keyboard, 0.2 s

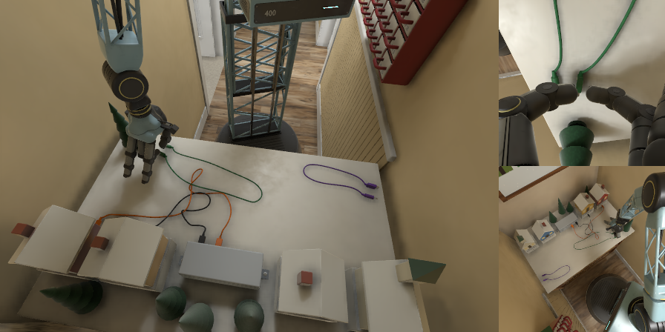R -283 633 470, 0 100 0, -39 0 -92, 10, tips 0 -18 158, 30 119 162, 0 16 160, -30 124 158. Base. Camera 676, 2 84 54, 100 -2 0

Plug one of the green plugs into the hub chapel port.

> d1 f8 w7 e2 x8 thumb 0 5 0 middle 0 -5 0
